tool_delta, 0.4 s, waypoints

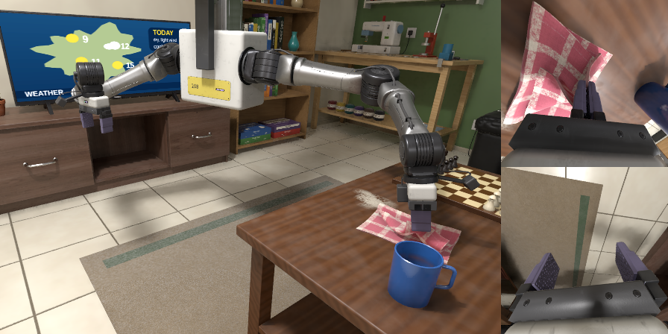R -510 308 1094, 0 100 0, -84 0 54, 94. L 403 384 646, 14 97 -20, -38 -14 -91, 2. Camera 437, 2 37 93, 100 -4 0

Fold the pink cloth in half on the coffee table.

R500500500500500500500 L499500505520498512498
